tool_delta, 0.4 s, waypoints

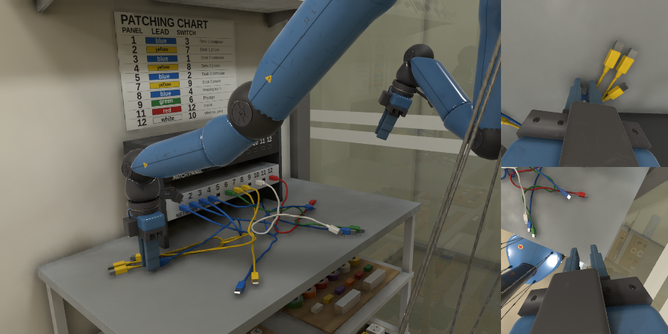R 374 198 1161, -33 92 21, 14 -17 98, 24. L -241 418 835, 0 100 1, -62 0 79, 16. Base. Camera 437, -1 24 97, 100 4 0

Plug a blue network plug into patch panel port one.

R494497518 L500500500500500500500
